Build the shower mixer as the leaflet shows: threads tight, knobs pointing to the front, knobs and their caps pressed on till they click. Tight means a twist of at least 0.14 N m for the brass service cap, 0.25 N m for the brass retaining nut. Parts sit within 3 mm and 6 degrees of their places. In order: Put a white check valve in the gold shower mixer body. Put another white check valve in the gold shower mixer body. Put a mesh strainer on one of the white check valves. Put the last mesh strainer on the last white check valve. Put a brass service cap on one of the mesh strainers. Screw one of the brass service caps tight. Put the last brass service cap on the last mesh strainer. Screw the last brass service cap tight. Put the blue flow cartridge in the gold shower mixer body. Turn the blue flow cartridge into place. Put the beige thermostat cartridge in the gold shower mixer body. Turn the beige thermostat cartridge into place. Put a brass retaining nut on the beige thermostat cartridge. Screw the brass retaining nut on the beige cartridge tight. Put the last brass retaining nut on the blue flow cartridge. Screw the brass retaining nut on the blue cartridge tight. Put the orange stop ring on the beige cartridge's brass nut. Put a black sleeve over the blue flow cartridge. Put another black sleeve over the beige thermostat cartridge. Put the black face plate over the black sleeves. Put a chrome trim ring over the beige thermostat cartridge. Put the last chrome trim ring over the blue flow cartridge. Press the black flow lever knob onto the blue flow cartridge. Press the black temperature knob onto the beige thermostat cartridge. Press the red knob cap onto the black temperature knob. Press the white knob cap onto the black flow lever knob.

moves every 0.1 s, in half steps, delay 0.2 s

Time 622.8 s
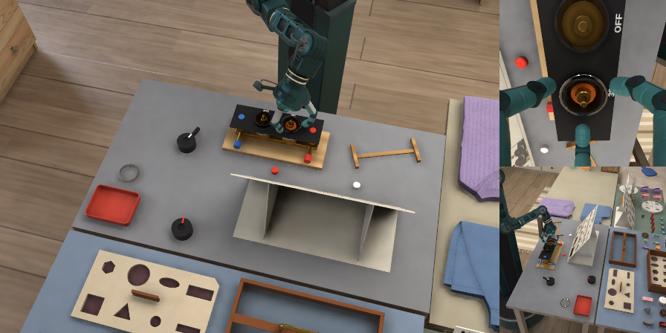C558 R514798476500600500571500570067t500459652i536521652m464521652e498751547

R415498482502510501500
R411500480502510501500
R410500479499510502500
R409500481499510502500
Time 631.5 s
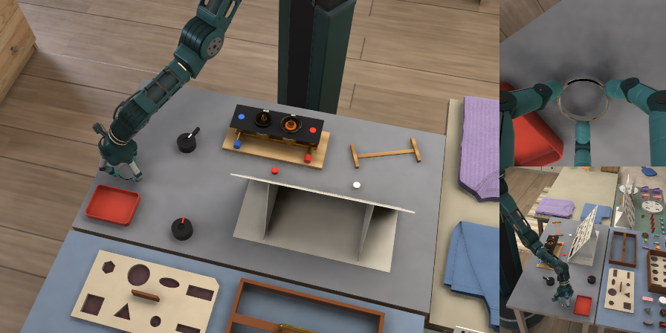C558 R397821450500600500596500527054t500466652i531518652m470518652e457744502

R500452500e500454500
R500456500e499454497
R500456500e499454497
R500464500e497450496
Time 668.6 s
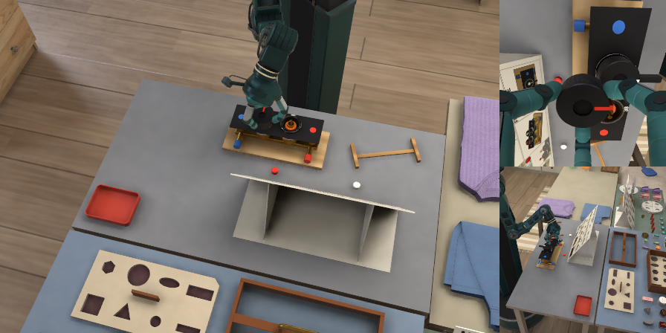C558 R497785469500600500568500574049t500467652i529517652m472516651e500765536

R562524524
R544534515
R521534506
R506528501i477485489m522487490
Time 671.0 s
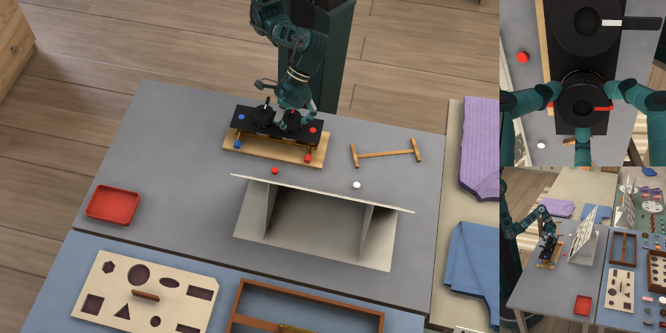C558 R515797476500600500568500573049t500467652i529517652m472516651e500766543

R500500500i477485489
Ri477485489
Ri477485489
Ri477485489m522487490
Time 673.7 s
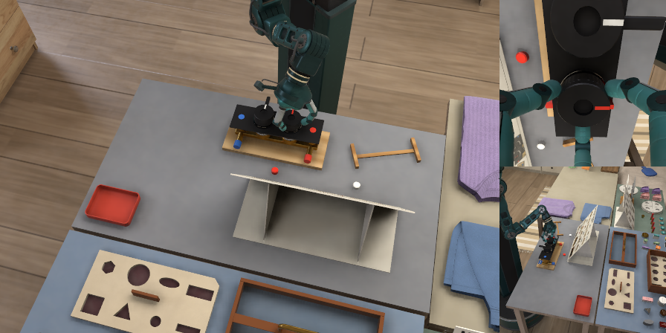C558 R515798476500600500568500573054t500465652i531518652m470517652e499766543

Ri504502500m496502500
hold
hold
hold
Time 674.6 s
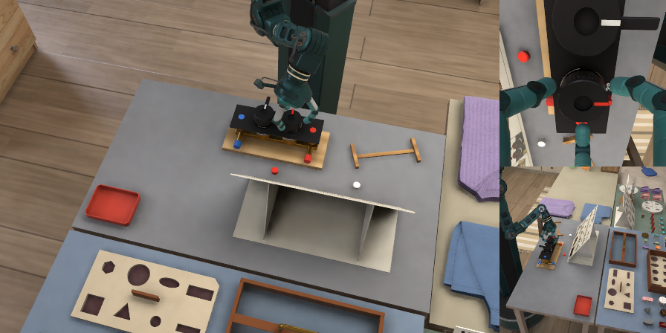C558 R515796476500600500568500573066t500459652i536521652m465520652e500766542

R476484450500474500500i496498500m505497500
R470494440500468500500t500505500i496498500
R469496437500468500500t500506500i494497500m504498500
R469502442499470502500i495497500m505497500
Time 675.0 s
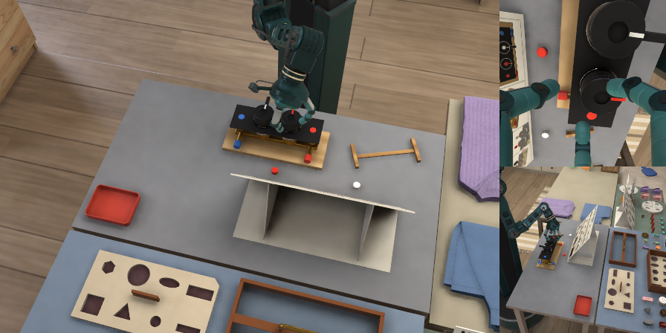C558 R512790469500600500558499582057t500463652i533519652m469518653e501766537

R470510447497470501500t500504500
R480528459496474500500t500504500i496498500m504497500
R488546470495478502500t500501500i499500500m501499500
R494562481495480502500t500505499i493496498m507496498
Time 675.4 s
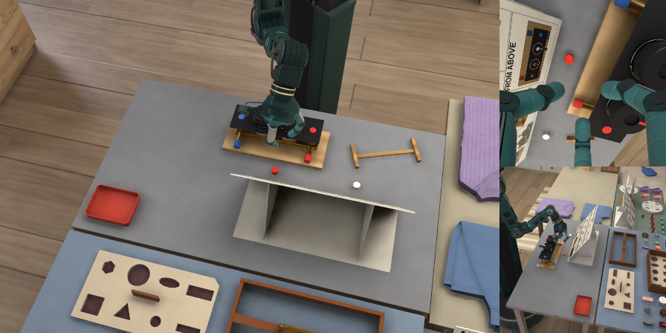C558 R506791457500600500538500592046t500469652i527516652m473515653e501765530

R496570487495484502500t500502500i498499500m502499500
R497570492496490500500t500504499i494497498m506496498
R498570499t500511496i487492494m513492494
R499566502t500500501i501500501m498501501
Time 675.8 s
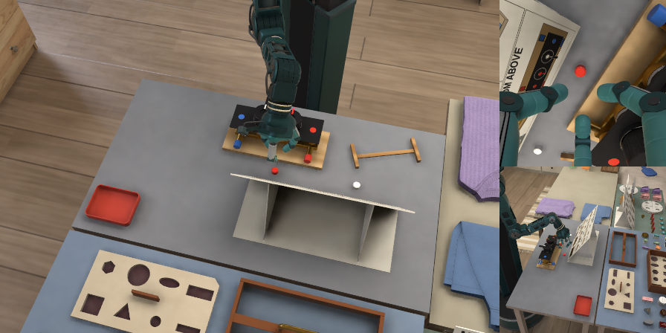C558 R504804452499600497526503597037t500473652i523513652m478513652e500765533

R499560502m495503502
R500546500
R500528500
R500512500t500499500
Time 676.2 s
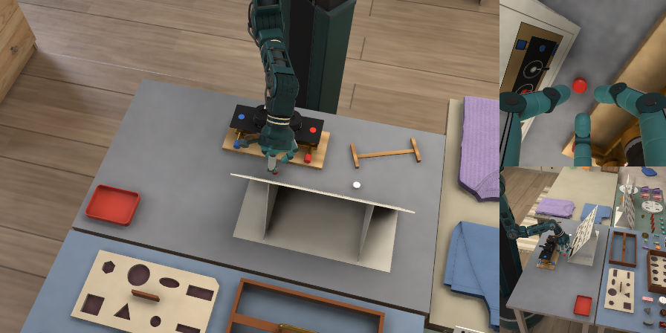C558 R504817452499600497525503597034t500474652i522512652m479512652e499765536

hold
R500500500
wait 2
R500504500
R498506499
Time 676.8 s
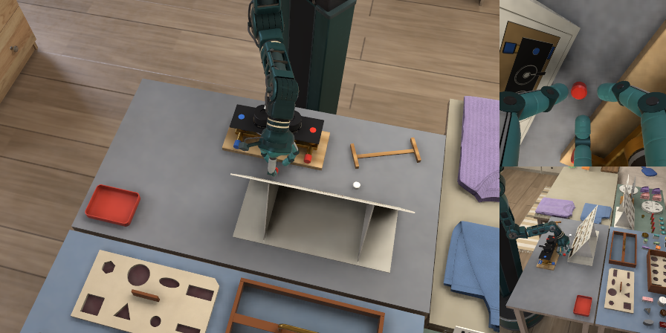C558 R504820452499600497525504597038t500473653i523514652m477513652e499766537

R497508501
R499510502
R500510500
R500508500
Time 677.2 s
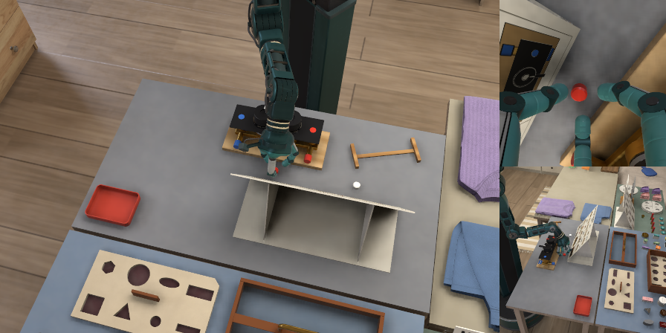C558 R504821452499600496525504597038t500473653i523514652m477513652e499766537

R500508500
R499508502
R500506500
R500502500
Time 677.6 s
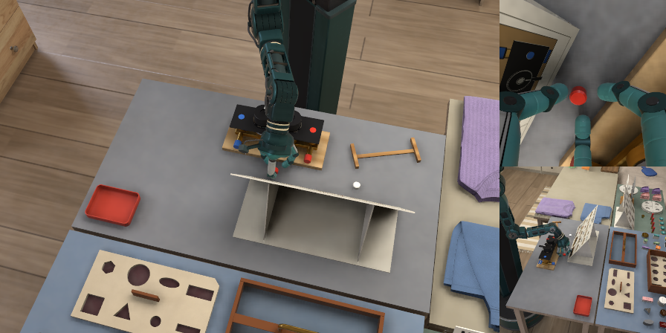C558 R504823452499600496525504597038t500473653i523514652m477513652e499766537

hold
hold
Rt500505500i496497500m504498500
hold
Rt500505500i495497500m504498500
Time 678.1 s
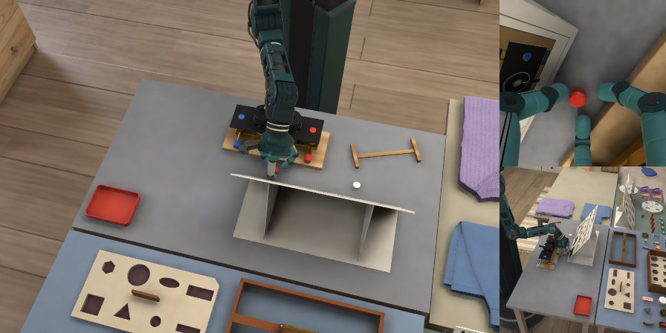C558 R504824452499600497525504597038t500473653i523514652m477513652e499766537

Rt500505500i495497500m504498500
Rt500505500i495497500m504498500
Rt500505500i495497500m504498500
Rt500505500i495497500m504498500
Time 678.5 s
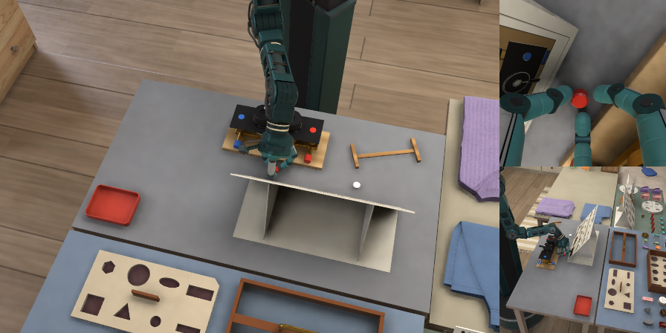C558 R504824452499600497525504597027t500479653i519511653m481511652e499766537

Rt500505500i495497500m504498500
Rt500503500i497498500m504498500
Rt500503498i496498497m503498498
Rt500506497i492495495m507496496
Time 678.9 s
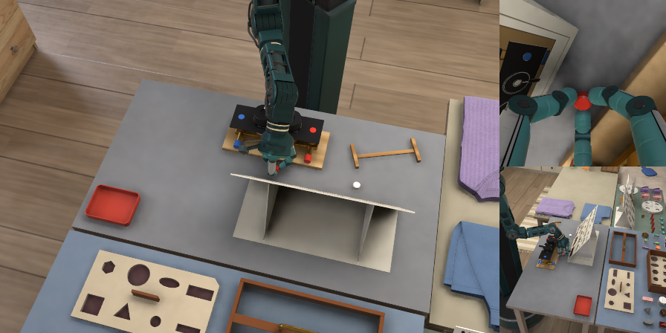C558 R504824452499600496525504597017t500484653i514508654m484509653e499766537

Rt500507496i491495494m508495495
hold
Ri492495496
hold
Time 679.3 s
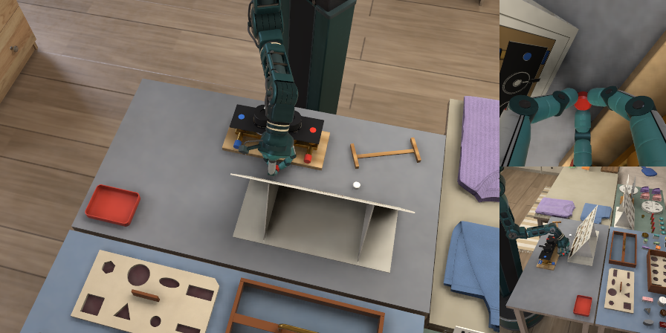C558 R504824452499600497525504597015t500485652i513507652m485509652e499766537

hold
R500494500
R500488500
R500484500t500504498i494497497m505497497
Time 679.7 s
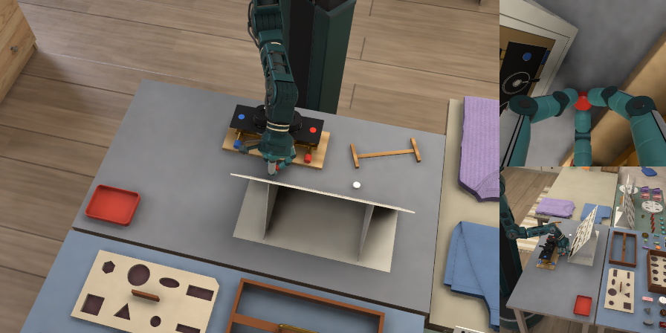C558 R504824452499600497525504597015t500485652i513508652m485508652e499766537

R499484502
R500482500
R499478502m505497498
R499460502
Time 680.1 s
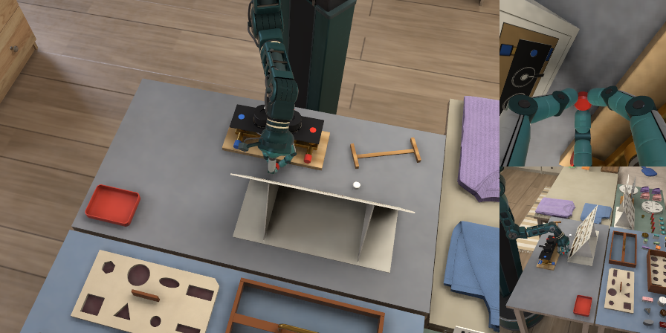C558 R504820452499600496525504597015t500485652i513508652m485509652e499766537

R499446502
R501434503
R503430504t500505498m506496497
R503430504i493496497m507496497
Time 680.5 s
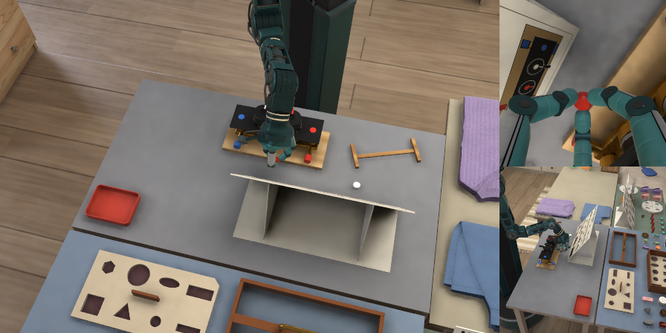C558 R504812453499600496525504597015t500485652i513508652m485509652e499766537

R501432503502500501500t500506497i492495496m508495496
R502434505
R504438509
R512452521
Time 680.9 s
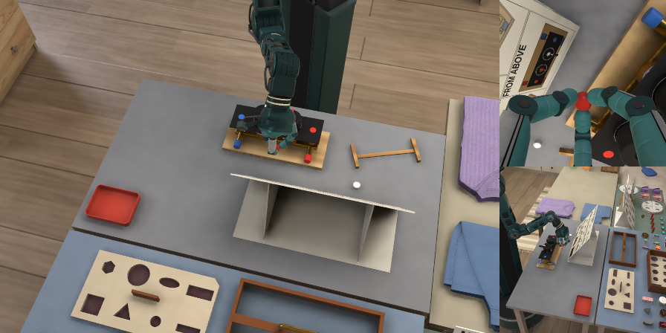C558 R504797454499600496525504597015t500485652i513508652m485509652e500765534

R518468536
R524484550
R529494559
R531500563
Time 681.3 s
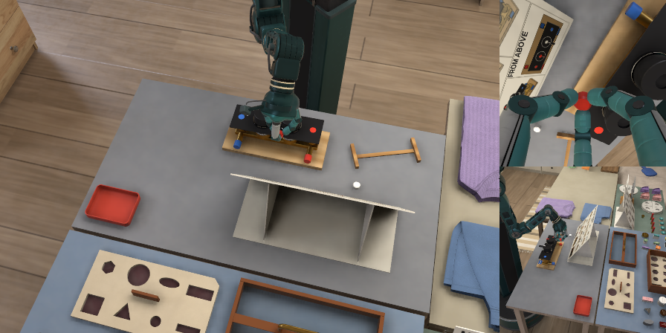C558 R507788459499600496525504597015t500485652i513508652m485509652e500765533

R530502562
R524506555
R520514546
R512520526
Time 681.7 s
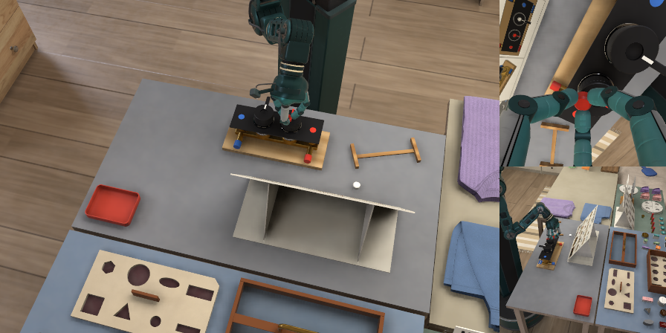C558 R513788472499600496525504597015t500485652i513508652m485509652e499766542

R505522507
R501514498
hold
R500500500
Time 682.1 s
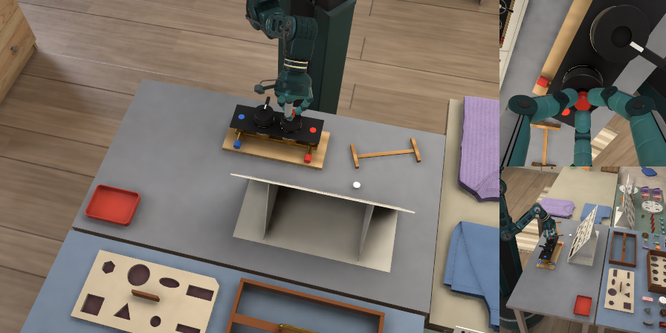C558 R515792476499600497525503597015t500485652i513507652m485509652e497766548

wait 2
R501500498
R499502497
R499504497
R498504499
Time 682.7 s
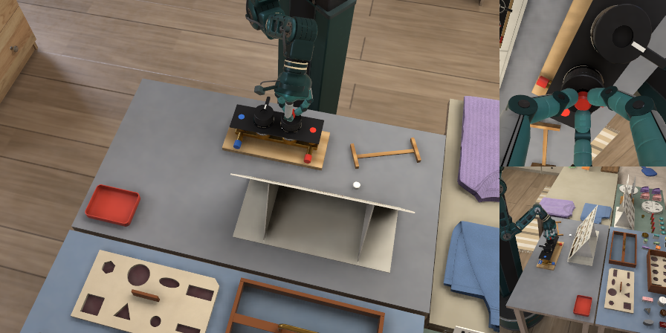C558 R515792476499600497525503597015t500485652i513507652m485509652e497766548

R498504499
R499504502
R500504500
R500504500
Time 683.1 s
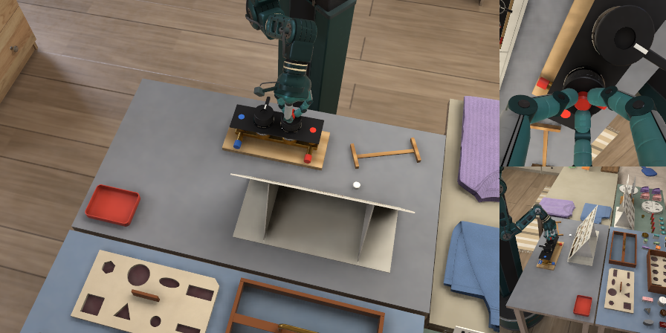C558 R515793476499600497525503597015t500485652i513507652m485509652e497766549

R501504498t500505498i493496497m507496497
R500506500t500504499i495497498m505497498
R500500500t500504498i494497497m506496497
Rt500505498i493496497
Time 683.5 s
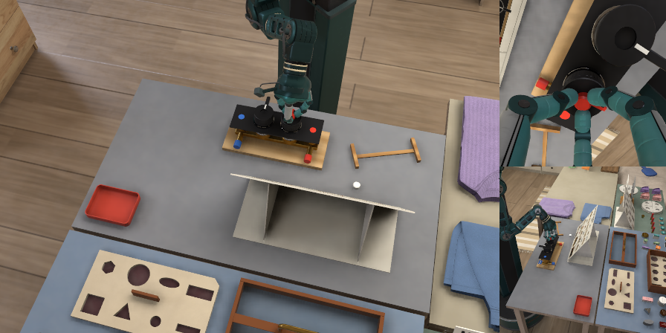C558 R515793476499600497525503597015t500485652i513508652m485509652e497766549

hold
hold
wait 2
Rt500504498i495497497m505497497
R501500498t500502499i498499499m502499499
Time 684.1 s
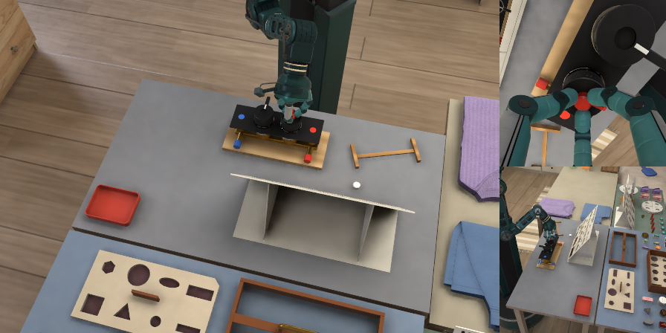C558 R515793476499600497525503597015t500485652i513507652m485509652e497766549

Rt500499500i501500500m499500500
Ri501501500m499501500
Rt500498500i502501500m498501500
Rt500497500i502501500m498501500
Rt500496500i504502500m497502500
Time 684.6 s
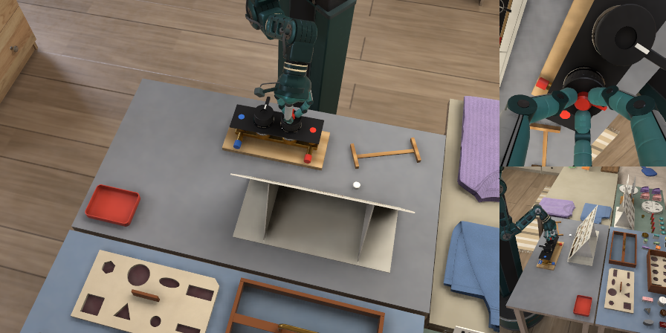C558 R515793476499600497525503597018t500484652i514508652m484509652e497766549

Rm498501500
hold
hold
hold
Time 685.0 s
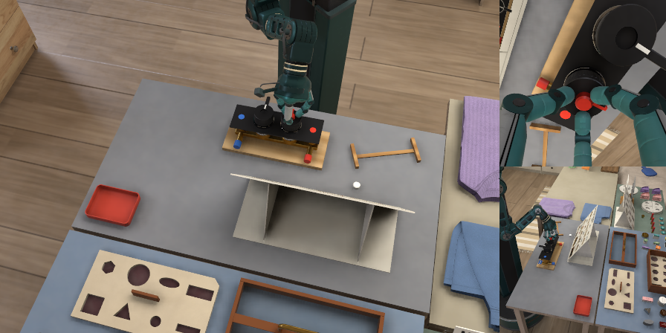C558 R515793476499600497525503597024t500480652i517510652m482511652e497766549

Rm501500500
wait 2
R499496502
R499492502
R500488500501500498500t500499500
R503486499503500499500m499500500
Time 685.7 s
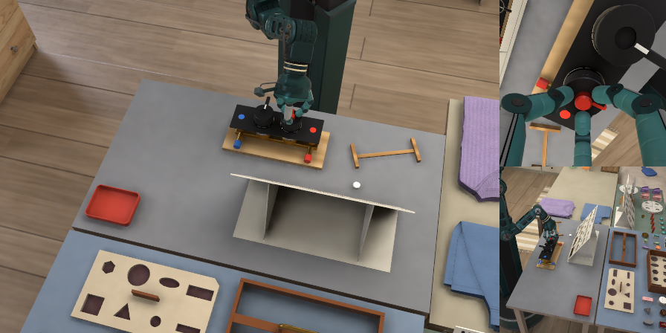C558 R515793476499600497525503597025t500480652i518510652m482510652e497766549

R502488501504500500500
R502490501505498498500
hold
hold
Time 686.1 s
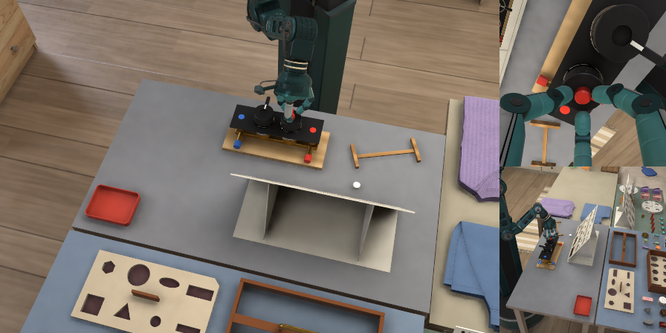C558 R515790476499600499525501597026t500479652i518510652m481511652e498766547

hold
Rt500505500i496498500m504498500
hold
Rt500505500i496498500
Rt500505500i496498500m504498500
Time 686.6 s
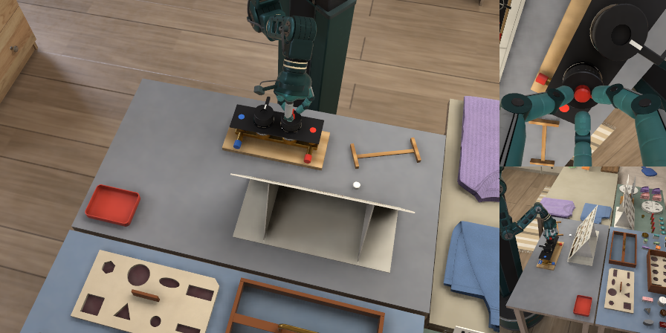C558 R515790476500600500525500597023t500481653i517510652m483510652e498766546

Rt500505500i496498500m504498500
Rt500505500i496498500m504498500
Rt500505500i496497500m504498500
Rt500505500i496497500m504498500
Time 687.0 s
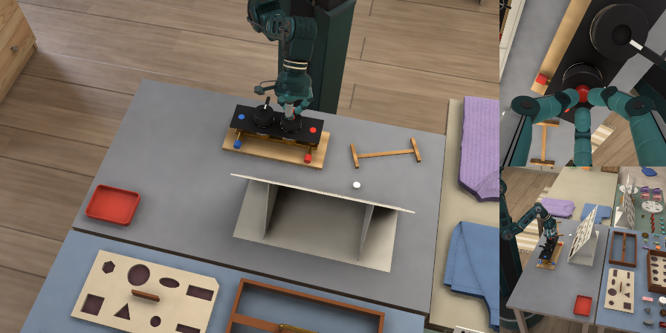C558 R515790476500600500525500597012t500487653i512507653m487507652e498766546

Rt500505500i495497500m504498500
Rt500505500i495497500m504498500
Ri495497500m504498500
Rm505497500
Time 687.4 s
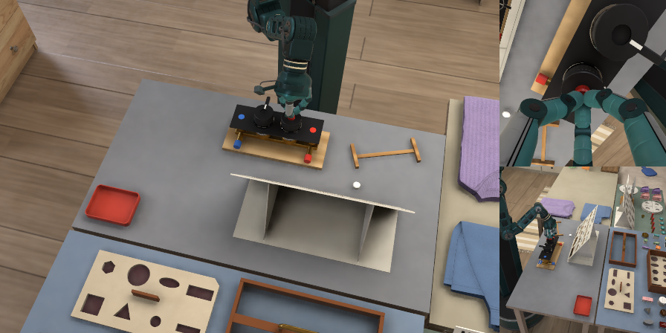C558 R515790476500600500525500597002t500493653i508505653m491505653e498766546

Rt500505498i494497497m504497498
Rt500509495i489494493m509495494
Rt500511494i486492491m512493492
Rt500517490i479488485m520489486
R502502501t500519489i477487483m521488485
R502506501
hold
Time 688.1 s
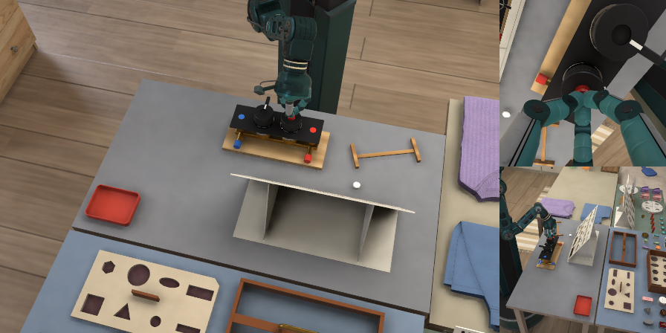C558 R515790476500600500525500597000t500494653i506504653m493504652e498766546

R499504502t500518489
R500506500
R500508500
hold
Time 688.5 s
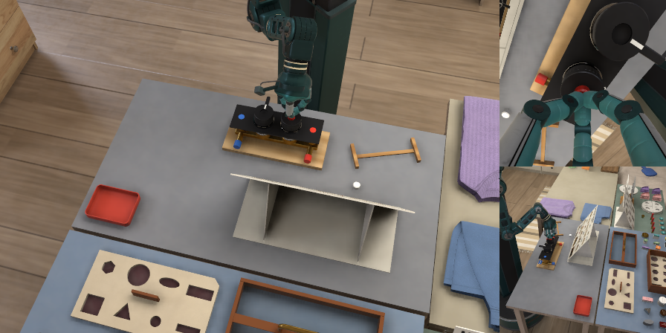C558 R515791476500600500525500597000t500494653i506503653m494504652e498766546

R500510500
R501500498
hold
hold
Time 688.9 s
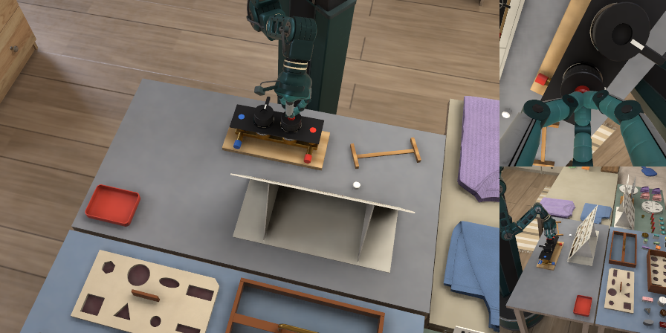C558 R515791476500600499525500597000t500494653i506503653m494504652e498766546

hold
R499500502
hold
R499496502
